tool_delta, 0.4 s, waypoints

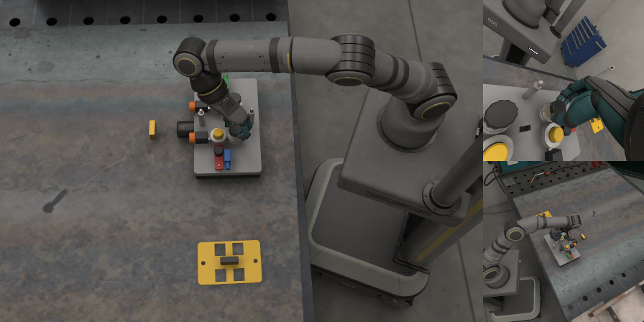R -4 1111 603, 1 100 0, 75 0 -66, 23, tips 12 21 104, 20 56 106, 5 57 106. Base. Camera 1215, 1 91 42, 100 -1 0

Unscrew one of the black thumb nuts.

R499499499500500505486t500501500i500499500m500499500 B500500500
